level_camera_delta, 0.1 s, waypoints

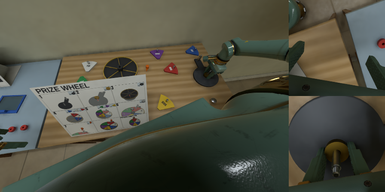R 431 542 420, 0 100 0, -13 0 99, 38. L -548 442 16, 0 100 0, -91 0 41, 110. Base. Camera 569, 0 90 43, 100 0 0

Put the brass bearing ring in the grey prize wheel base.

R500500500500499500514 L500500500500500500500 B500500500
